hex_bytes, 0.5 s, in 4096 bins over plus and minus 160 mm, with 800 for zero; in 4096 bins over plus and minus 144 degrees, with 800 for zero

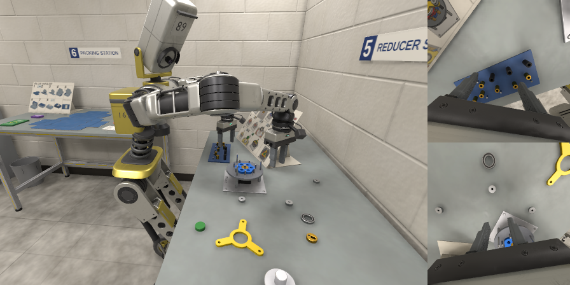R 228 338 652, 0 100 0, -83 0 -56, 38. L 69 412 1014, -1 100 0, -68 0 -73, 86. Base. Camera 485, 0 38 93, 100 -1 0

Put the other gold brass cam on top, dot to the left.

9998908CC8008007A59AA6A582B8398008008548DD800800800
